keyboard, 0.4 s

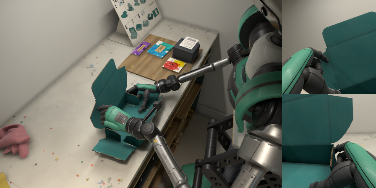R -21 884 843, -56 58 -59, -83 -37 42, 61, tips 31 -3 124, 15 102 124, 7 44 74, -10 40 66, -21 39 59. L -101 752 650, -38 76 53, 79 56 -23, 52, tips 15 0 124, 15 -92 126, 7 -43 74, -10 -40 66, -21 -39 60. Base. Camera 906, 2 70 72, 100 -2 0

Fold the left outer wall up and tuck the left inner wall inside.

R> x15 L> a16 f6 w5 index 0 -2 -1
